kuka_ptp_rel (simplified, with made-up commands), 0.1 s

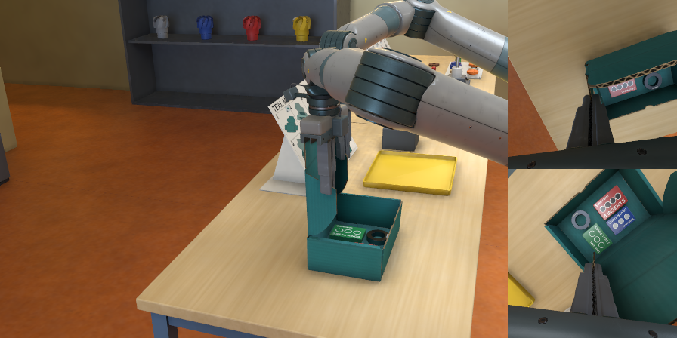R joints 115 19 -103 95 -65 85 121, 576 -39 993, -5 0 -100, 76 65 -4, 2. L joints 121 34 -111 105 116 -82 52, 564 162 993, -4 0 -100, -21 -98 1, 2. Torso joints 596. Base. Camera 282 1271 1511, 35 -86 -38, -93 -35 -5

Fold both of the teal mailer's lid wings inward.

R: PTP_REL {A1 0.00, A2 -0.08, A3 -0.07, A4 -0.22, A5 0.03, A6 -0.16, A7 0.83}
R: GRIP(3.5)
L: GRIP(0.0)
